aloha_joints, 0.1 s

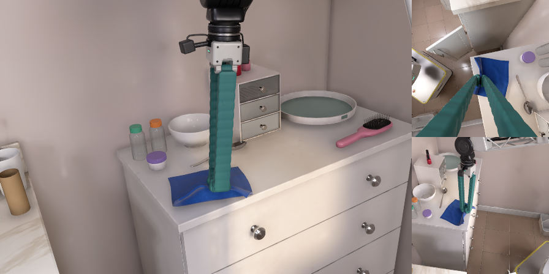R joints -32 23 89 7 70 94, 715 471 877, -8 8 -99, 89 45 -4, 2. Torso joints 179. Camera -26 250 1342, 86 28 -42, 27 -96 -8
[-0.567, 0.404, 1.548, 0.119, 1.216, 1.634, 0.01, 0.179]

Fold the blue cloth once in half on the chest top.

[-0.554, 0.517, 1.369, 0.136, 1.429, 1.641, 0.00, 0.179]
